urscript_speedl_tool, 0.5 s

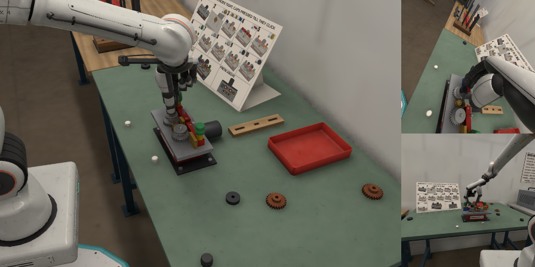R -83 616 884, 2 100 0, -6 0 100, 26, tips 21 42 176, 34 91 178, 8 88 177, -14 58 93, -30 55 84. Base. Camera 755, 0 64 77, 100 0 0

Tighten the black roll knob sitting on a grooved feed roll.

speedl(in_tool([-0.001, 0.001, 0.004, 0.00, 0.00, -1.44]), a=5)
rq_move(201)
set_thumb([0.000, 0.000, 0.000])
set_index([0.000, 0.000, 0.000])
set_middle([0.002, 0.002, -0.001])
set_ring([0.000, 0.000, 0.000])
set_little([0.000, 0.000, 0.000])
set_base([0.000, 0.000, 0.000])
